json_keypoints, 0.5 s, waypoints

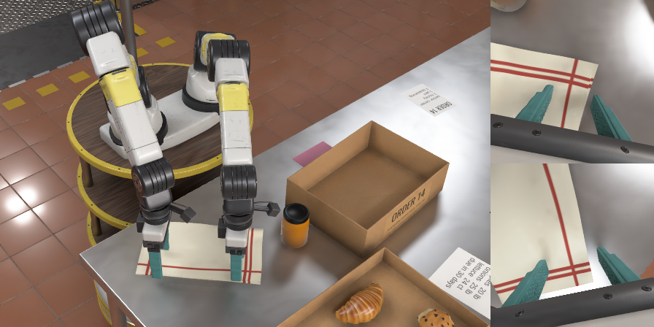R 520 -368 31, 1 -1 -100, 70 -72 2, 80. L 652 -238 31, 1 -1 -100, 70 -72 2, 62. Camera 1465 -942 1281, -57 50 -65, 65 76 1
{"right": {"points": [518.2, -366.4, 151.4, 485.1, -332.4, 30.4, 554.8, -404.1, 32.5]}, "left": {"points": [650.1, -236.0, 151.1, 680.6, -267.1, 31.9, 623.2, -208.2, 30.3]}}

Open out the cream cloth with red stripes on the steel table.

{"right": {"points": [517.7, -365.8, 133.3, 490.9, -338.3, 12.5, 548.1, -397.0, 14.3]}, "left": {"points": [650.6, -236.5, 133.0, 681.1, -267.7, 13.9, 623.9, -208.7, 12.2]}}
